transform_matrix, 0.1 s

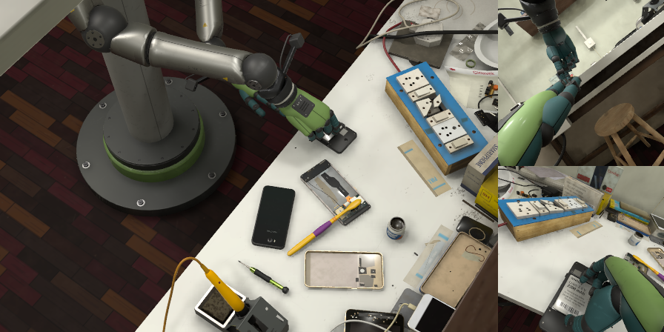R 687 -6 772, -4 30 -95, 100 8 -1, 37, tips 15 11 125, 15 83 126, 6 44 74, -10 40 66, -21 39 60. L 546 -7 663, 70 -3 -71, -71 4 -70, 29, tips 55 -104 74, 27 -143 97, 4 -153 102, -18 -145 98, -40 -123 85. Camera 1234 -752 2104, -38 36 -85, 75 66 -6
right matrix: -0.070 0.997 -0.035 0.687 0.949 0.077 0.305 -0.006 0.307 -0.012 -0.952 0.772; gripper: 0.037; thumb: 0.015 0.011 0.125; index: 0.015 0.083 0.126; middle: 0.006 0.044 0.074; ring: -0.010 0.040 0.066; little: -0.021 0.039 0.060
left matrix: -0.047 -0.713 0.700 0.546 -0.999 0.036 -0.031 -0.007 -0.004 -0.700 -0.714 0.663; gripper: 0.029; thumb: 0.055 -0.104 0.074; index: 0.027 -0.143 0.097; middle: 0.004 -0.153 0.102; ring: -0.018 -0.145 0.098; little: -0.040 -0.123 0.085

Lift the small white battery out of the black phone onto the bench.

right matrix: -0.070 0.997 -0.035 0.687 0.949 0.077 0.305 -0.005 0.307 -0.012 -0.952 0.771; gripper: 0.034; thumb: 0.015 0.014 0.125; index: 0.015 0.080 0.126; middle: 0.006 0.044 0.075; little: -0.021 0.039 0.059
left index: 0.027 -0.143 0.096
